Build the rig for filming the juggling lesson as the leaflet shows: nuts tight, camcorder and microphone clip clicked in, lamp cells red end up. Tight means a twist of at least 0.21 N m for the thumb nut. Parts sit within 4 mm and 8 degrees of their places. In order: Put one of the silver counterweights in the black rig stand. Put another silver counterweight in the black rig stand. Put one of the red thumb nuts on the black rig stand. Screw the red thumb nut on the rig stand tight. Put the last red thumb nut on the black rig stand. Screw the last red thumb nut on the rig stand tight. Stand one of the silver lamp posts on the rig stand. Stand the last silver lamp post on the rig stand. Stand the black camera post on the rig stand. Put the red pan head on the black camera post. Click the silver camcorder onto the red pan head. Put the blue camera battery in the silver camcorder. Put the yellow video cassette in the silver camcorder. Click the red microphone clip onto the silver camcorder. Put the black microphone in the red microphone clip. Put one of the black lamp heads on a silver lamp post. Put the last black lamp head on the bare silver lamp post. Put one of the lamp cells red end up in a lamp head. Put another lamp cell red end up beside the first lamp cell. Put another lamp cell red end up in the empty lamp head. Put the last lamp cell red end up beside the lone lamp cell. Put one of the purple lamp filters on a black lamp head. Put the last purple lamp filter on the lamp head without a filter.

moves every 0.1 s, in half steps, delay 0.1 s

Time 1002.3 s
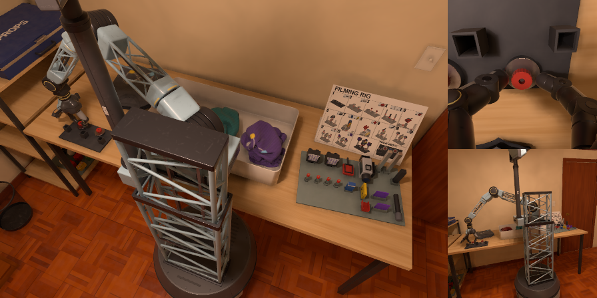C553 R310784512500600500408500540035t500470676i530625657m500528678r470622659e391636486

R501500498500472500500
R500500500500490500500
hold
hold
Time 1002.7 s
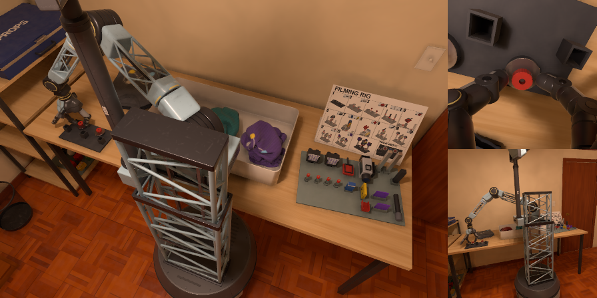C553 R310784512500600500401500515035t500470676i530625657m500528678r470622659e393637488

Rt500503499m500499500r500502498
Rt500506499m500495500
Rt500506500
Rt500505500m500495500
Rt500499500m500495500
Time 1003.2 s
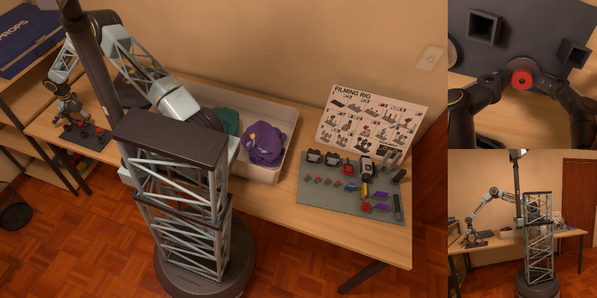C553 R310784512500600500401500515027t500474676i530625657m500524678r470621660e393638488

Rt500501500m500499500
Rt500504499i500499501m500495498r500502498
Rt500508498i500495504m500491497r500498501
R501500498500504500500i500492507m500491497r500494505
R501498498500518500500t500508498i500493506m500490497r500493505
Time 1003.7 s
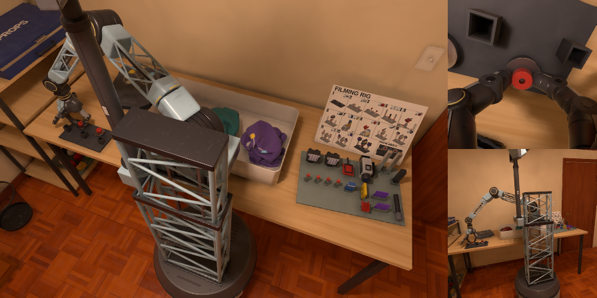C553 R310784512500600500401500516024t500475676i530621660m500522678r470618663e393638488

R501498498500538500500i500492506r500494504
R501498498500564500500i500491506r500496503
R500498500500586500500i500493505
R500498500500596500500i500492505r500502499
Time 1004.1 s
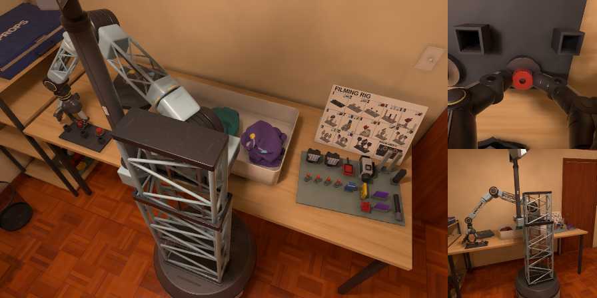C553 R310784512500600500412500548023t500476676i530611668m500522678r470607671e391636486

R500498500500598500500i500492505
R500498500500598500500
R500500500500598500500i500496502r500499500
R500500500500598500500
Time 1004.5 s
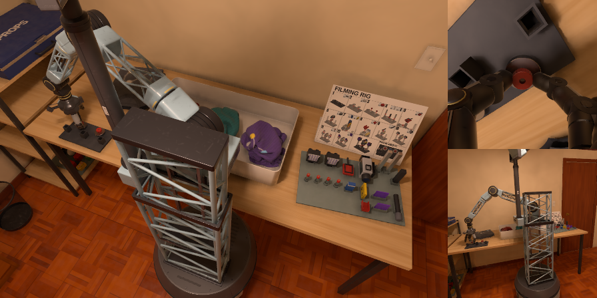C553 R310784512500600499464501593023t500476676i530603673m500522678r470608670e386635478

R500498500500598500500i500497501r500498501
R500498500502598501500i500497501r500495503
R500498500503598499500i500496502r500494503
R502498501501596498500i500496502
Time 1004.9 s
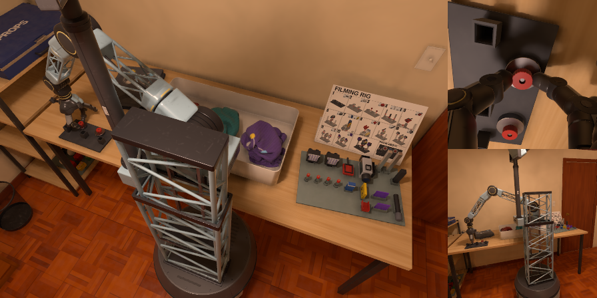C553 R311784512499600500533501594023t500476676i530599675m500522678r470604672e382634470

R502500501500596500500i500496502r500496502
R502498501500598500500r500496502
R502498501502594501500
R500500500502576501500
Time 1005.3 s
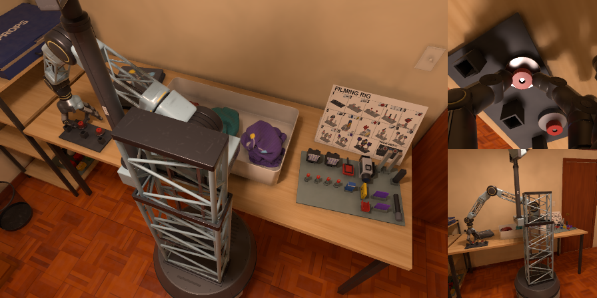C553 R311784512500600500586501551023t500476676i530595676m500522678r470599675e377634462

R500500500500554500500r500497501
R502500501500530500500
hold
R500498500
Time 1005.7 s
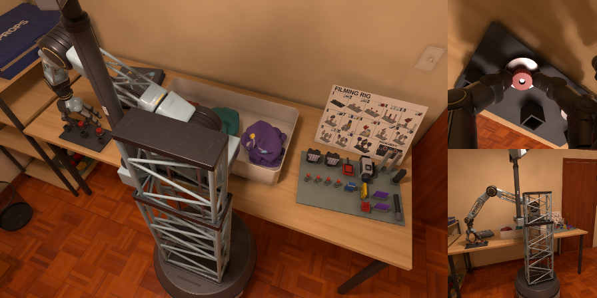C553 R311784512499600500598501519023t500476676i530595677m500522678r470595676e374635457

hold
Rt500506498m500493498
Rt500502499m500497499
Rt500499500m500501500
hold
Rt500499500
Rt500499500m500501500
Rt500496500m500503500
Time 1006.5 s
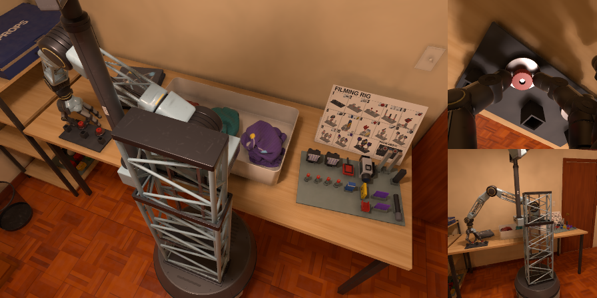C553 R310784512499600500598501519027t500474676i530595677m500524678r470595676e374635457

Rt500495500i500510495m500505500r500510495
Ri500517491m500504500r500519490
Ri500522486m500502500r500519488
R500500500500498500500i500518487r500514490
R502500501500482500500
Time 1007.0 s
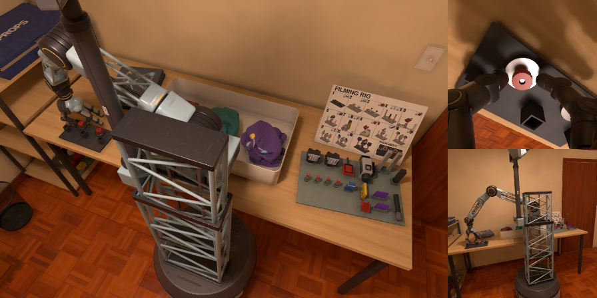C553 R310784512499600500598501519035t500469676i530611668m500528678r470613667e374635457

R503500499500462500500i500507494r500507494
R501498498500434500500t500501500i500504496
R500498500500414500500
R502500501500404500500i500502499r500506495
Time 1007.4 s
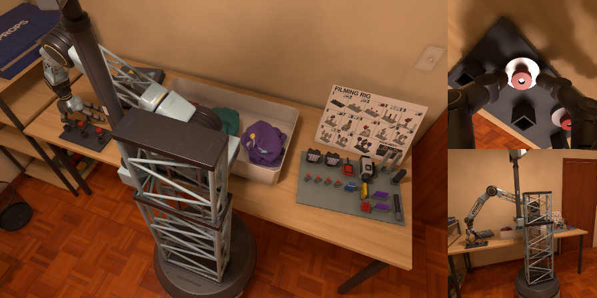C553 R311784512499600500590500544036t500469676i530623658m500528678r470614666e375634460

R502502501500402500500
R501500498500402500500r500505496
R500498500500402500500r500505496
R500498500498404499500r500505496
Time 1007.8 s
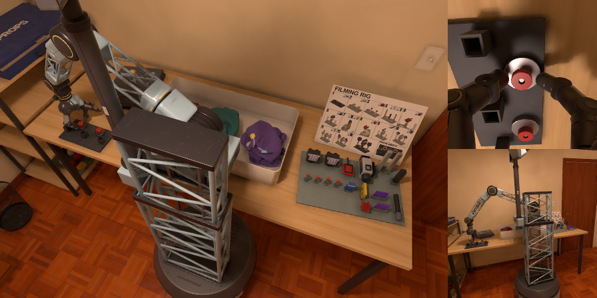C553 R310784512499600500540500591035t500470676i530625657m500528678r470616664e380634468

R500498500498404499500r500505496
R500500500500402500500r500505495
R502500501500402500500r500504496
R502498501500404500500r500505496
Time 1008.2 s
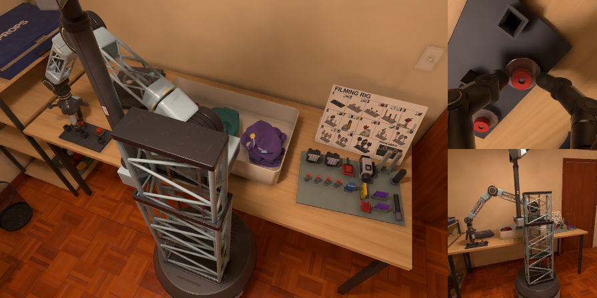C553 R310784512500600500472500596035t500470676i530625657m500528678r470621660e385634475

R502498501498404499500
R500498500498402499500r500504496
R500498500500406500500r500501499
R500498500500424500500
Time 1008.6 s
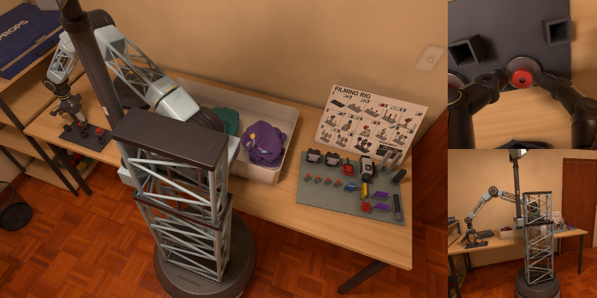C553 R310784513501600500416501555035t500470676i530625657m500528678r470625657e390636483

R501500498500446500500
R500502500500472500500
hold
hold
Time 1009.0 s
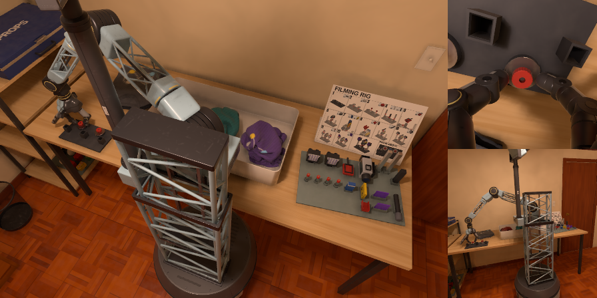C553 R310784513501600500401501516035t500470676i530625657m500528678r470625657e392637487

R503498499
hold
Rt500503500m500498500
Rt500506500m500494500
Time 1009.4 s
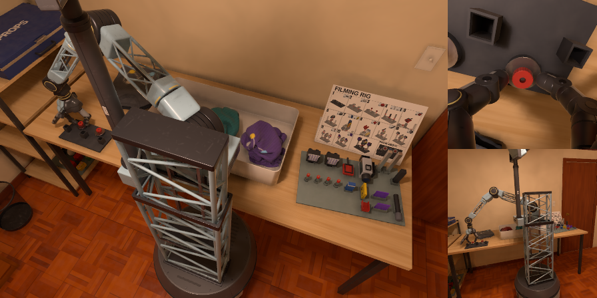C553 R310784513501600500401500516035t500470676i530625657m500528678r470625657e392637487

R500500500t500506500
Rt500506500m500494500
Rt500503500m500499500
Rt500504498i500499501m500495498r500498501
Rt500506497i500495504m500490496r500494505
Rt500507497i500493506m500488496r500493506
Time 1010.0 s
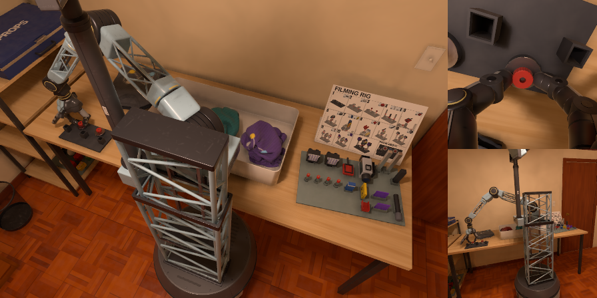C553 R310784513501600500401501516025t500476677i530625657m500523679r470624657e392637487

R500498500499502502500t500507498i500493506r500492506
R501498498499518502500i500492506r500492506
R501498498500538500500i500492506r500492506
R501498498500564500500i500492506r500492505
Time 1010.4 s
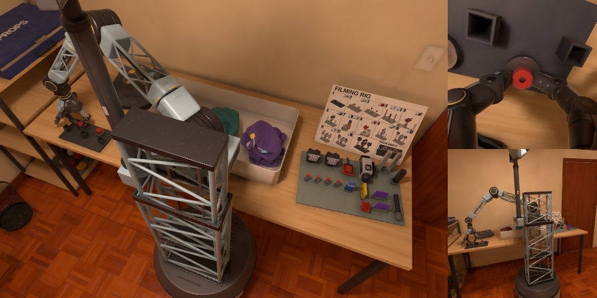C553 R310784513500600500402500520023t500476676i530616664m500522678r470615665e392637487

R501498498500586500500i500492505r500492505e483492474
R501498498500596500500i500494504r500492505
R500500500500598500500r500492505
R500498500500598500500i500496502r500492504
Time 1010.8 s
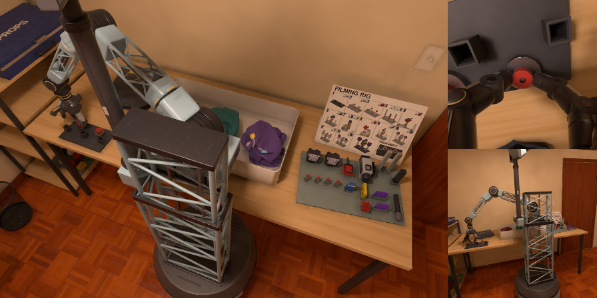C553 R311784513500600500428500569023t500476676i530606671m500522678r470605671e389635482

R500498500500598500500i500498501m500490497r500494503
R500500500500598500500i500498501r500496502
R500498500500598500500i500497501r500496501
R500498500500598500500
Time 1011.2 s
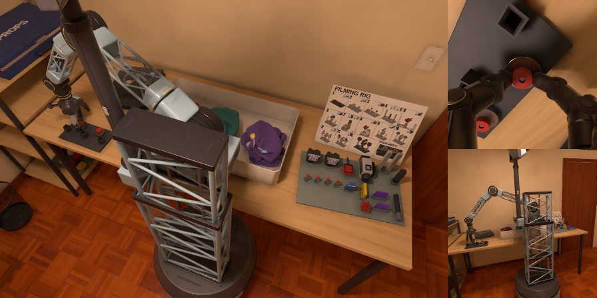C553 R311784512500600499490501599023t500476676i530603673m500522678r470597675e384634474

R500498500502598501500i500497501
R499498502502598501500i500496502
R499498502500598500500i500495502
R499498502500598500500
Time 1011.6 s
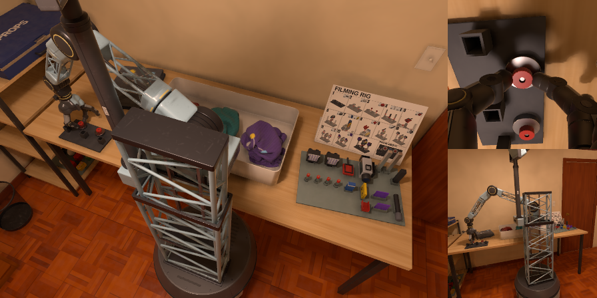C553 R311784512499600500557501582023t500476676i530599674m500522678r470594676e379633466

R499498502501594498500
R499498502503576499500
R499500502502554501500
R501498503500528500500
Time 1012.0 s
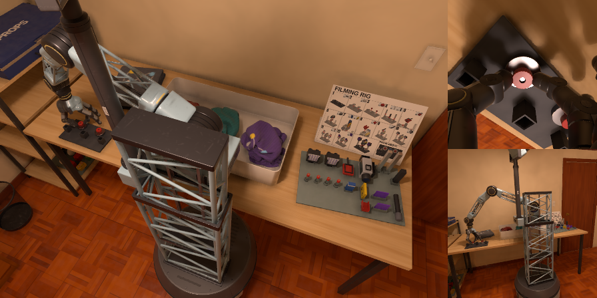C553 R310784512500600500595500531023t500476676i530595676m500522678r470594676e375635458

R501498503500510500500
hold
hold
Rt500506498m500492497
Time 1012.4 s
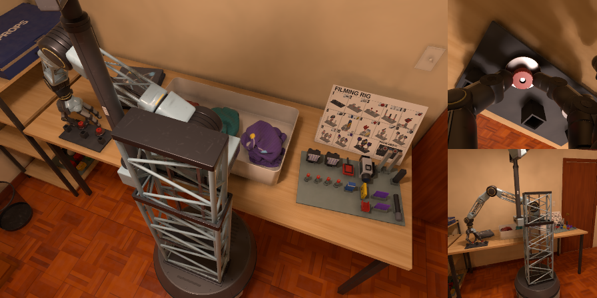C553 R310784512499600500598501518023t500476676i530595676m500522678r470594676e374635457

Rt500502499m500497499
Rt500499500m500501500
hold
Rt500499500
Rt500499500m500501500
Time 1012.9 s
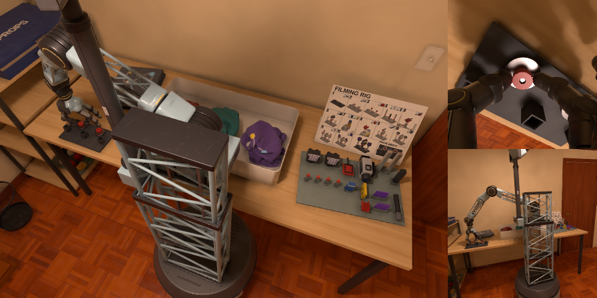C553 R310784512499600500598501519026t500475676i530595676m500524678r470594676e374635457

Rt500496500i500504498m500503500r500504498
Rt500494500i500512494m500505500r500512494
Rt500496500i500520489m500503500r500516492
Ri500519488r500520488
R501500498500496500500i500515489
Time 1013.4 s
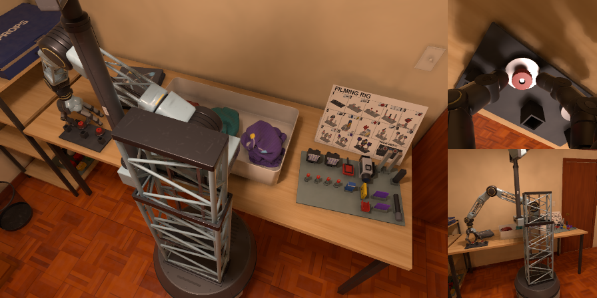C553 R310784513499600500598501519035t500469676i530610668m500528678r470608669e374635457

R501500498500482500500i500510492r500512491
R503500499500462500500i500507495r500508494
R502498501500436500500i500504497r500506495
R502498501500414500500
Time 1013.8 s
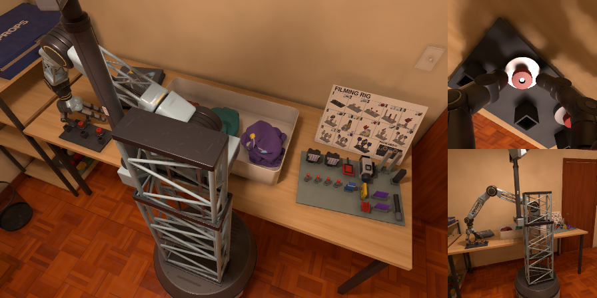C553 R311784512500600500593500537035t500469676i530624658m500528678r470624658e375635458

R500498500500404500500
R501500498500402500500r500503497
R500500500500402500500
R502500501500402500500
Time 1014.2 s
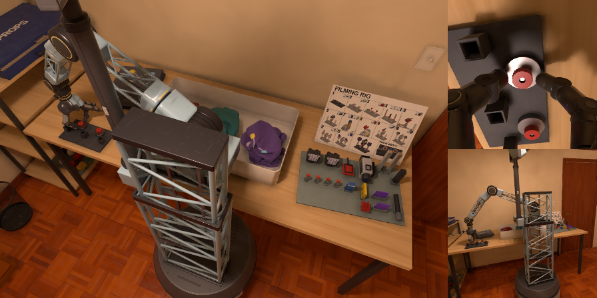C553 R311784512500600500548500587035t500469676i530624657m500528678r470622660e379633465

R502500501498404499500
R500502500498404499500r500504496
R500500500500402500500
R500500500500402500500
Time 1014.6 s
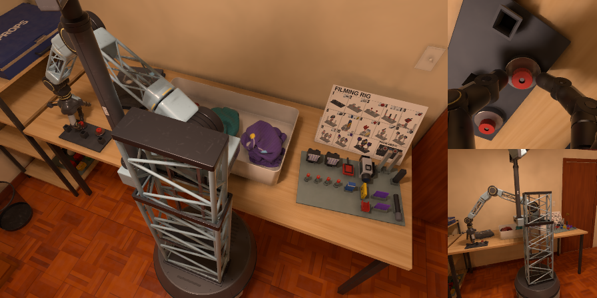C553 R310784512500600500480500598035t500469676i530624657m500528678r470622659e384634473

R503498499500404500500r500503497
R502500501498404499500
R500498500498402499500r500503497
R500498500500406500500
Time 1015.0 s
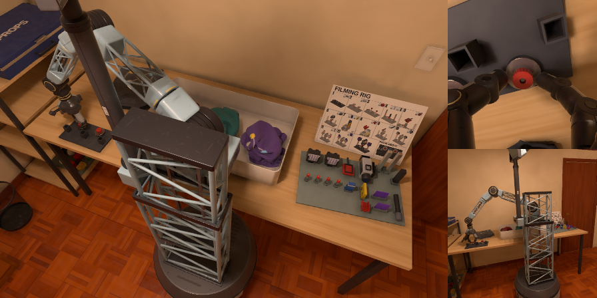C553 R311784512501600500422501562035t500469676i530624657m500528678r470621660e388635481

R501498498500424500500
R501500498498446499500
R500500500498472499500r500503497
hold
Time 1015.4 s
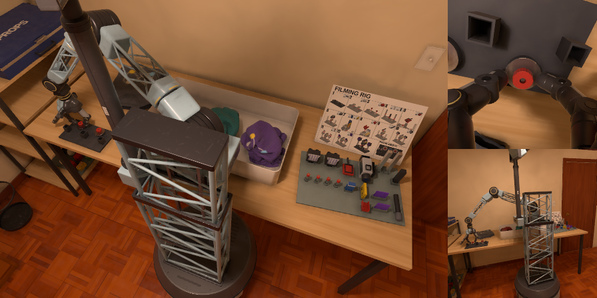C553 R311784512501600500401501517035t500469676i530624657m500528678r470621660e392637487

hold
Rr500503497
Rt500503500m500497500r500505496
Rt500506500m500494500
Rt500506500
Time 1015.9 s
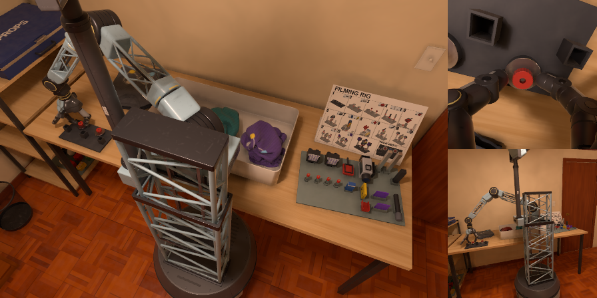C553 R310784512501600500401501516035t500470676i530624657m500527678r470620661e392637487

Rt500506500m500494500
Rt500506499m500499499
Rt500502499m500497499
Rt500504498i500499501m500492497r500500499
Rt500507497i500494505m500487496r500496504
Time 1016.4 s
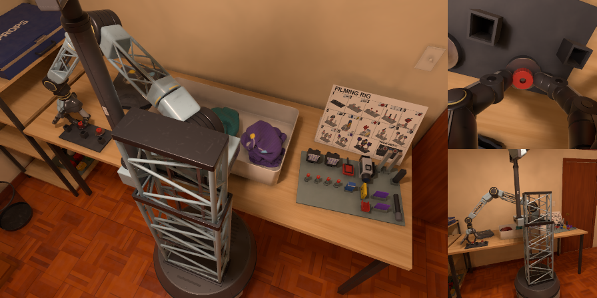C553 R310784512501600500401501516025t500476676i530624657m500524678r470623659e393637487

R501500498500502500500i500490508r500492506
R501498498500518500500r500492506
R500498500500538500500i500492506r500492506
R500498500500564500500i500492505r500492505
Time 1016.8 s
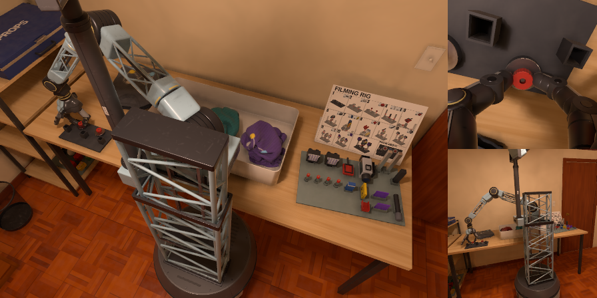C553 R310784512501600500402501520023t500476676i530616664m500522678r470615665e392637487

R500498500502586501500i500492505r500492505
R502498501502596501500i500492505r500494504
R502498501500598500500i500492505r500493504e482490469
R502498501500598500500i500492505r500495502
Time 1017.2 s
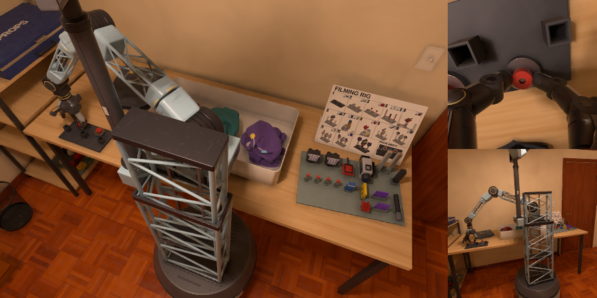C553 R310784512500600500428500569023t500476676i530607670m500522678r470606671e388635481

R500498500500598500500
R500498500502598501500m500490497r500497501
R500498500500598500500i500499500r500495502
R500498500500598500500
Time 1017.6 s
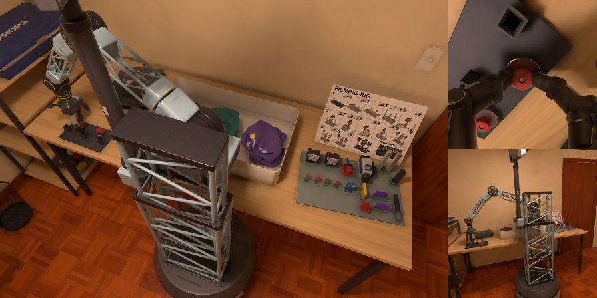C553 R310784512500600499490500599023t500476676i530599675m500521678r470600674e384634474

R500498500500598500500
R500498500502596501500i500498501r500498501
R500498500502596501500
R500498500500598500500
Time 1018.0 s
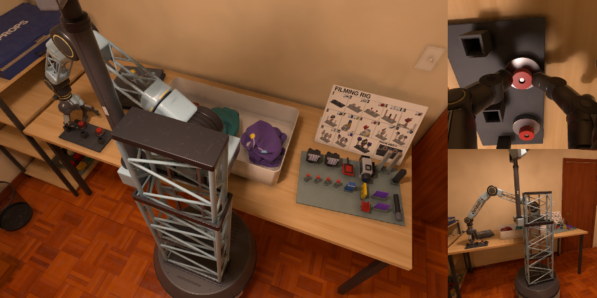C553 R310784512499600500557501582023t500476676i530598675m500521678r470595676e379634466

R500498500500594500500
R500498500501576498500
R500498500501554498500
R500498500500530500500
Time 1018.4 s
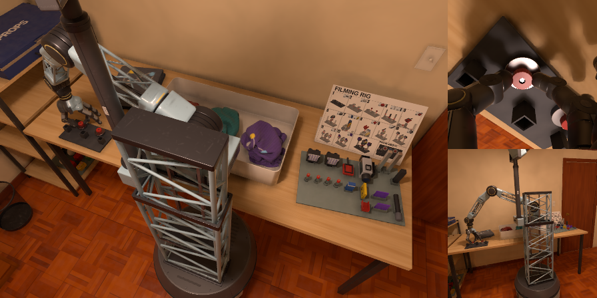C553 R310784512499600500595500532023t500476676i530596676m500522678r470594676e375635458

hold
hold
hold
Rt500504499m500495498
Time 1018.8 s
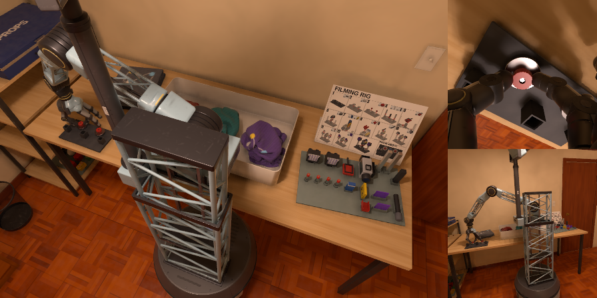C553 R310784512500600500598500519023t500476676i530596676m500522678r470594676e374635457

Rt500499500m500499500
Rm500501500
Rt500499500
R502500501t500499500
Rt500498500m500501500
Rt500495500i500502499m500505500r500502499
Rt500495500i500515492r500515492
Rt500497500i500517490r500517491
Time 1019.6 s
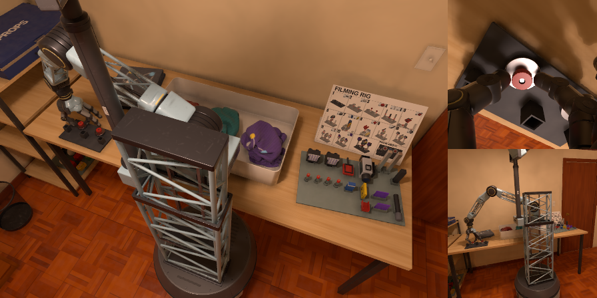C553 R310784513499600500598500519032t500471676i530598675m500526679r470596676e374635457

Ri500514491r500516490
R501500498500490500500i500510493r500515489
R501498498500472500500i500511491r500513491
R502498501500448500500i500509492
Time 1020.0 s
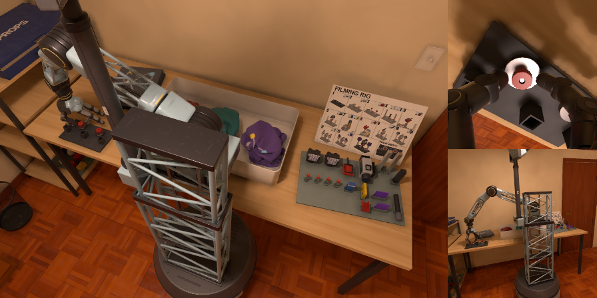C553 R311784512500600500597500524036t500470676i530617664m500529679r470617663e374635457

R502498501500424500500r500505496
R502500501500408500500i500503497
R501500498500402500500
R501500498500402500500i500501499
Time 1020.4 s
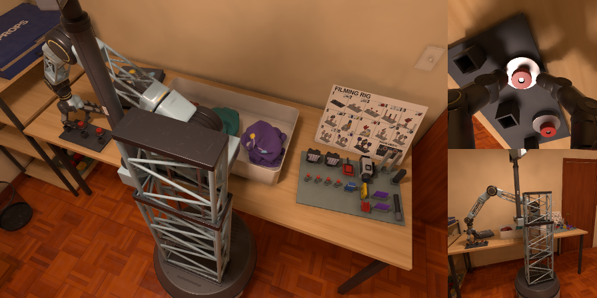C553 R311784513500600500570500572036t500470676i530624657m500529679r470624657e377634462

R501500498500404500500
R500500500500404500500
R500498500498402499500
R500498500498402499500
